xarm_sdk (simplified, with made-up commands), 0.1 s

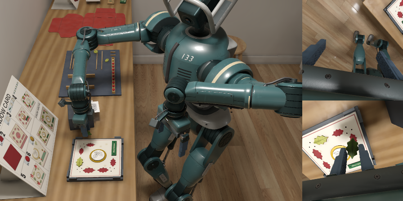R 476 -101 108, -5 2 -100, -62 -79 2, 26. L 323 263 309, 0 0 -100, 0 -100 0, 110. Base. Camera 784 812 1084, -43 -63 -65, -84 53 4
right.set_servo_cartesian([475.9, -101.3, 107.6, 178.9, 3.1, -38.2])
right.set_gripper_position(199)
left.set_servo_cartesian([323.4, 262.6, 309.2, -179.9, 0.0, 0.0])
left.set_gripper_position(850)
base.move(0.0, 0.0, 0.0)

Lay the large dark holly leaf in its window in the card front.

right.set_servo_cartesian([502.6, -33.0, 101.6, 180.0, 1.4, -25.6])
right.set_gripper_position(6)
left.set_servo_cartesian([323.1, 262.7, 309.1, -180.0, 0.0, 0.0])
base.move(0.0, -0.1, 0.0)
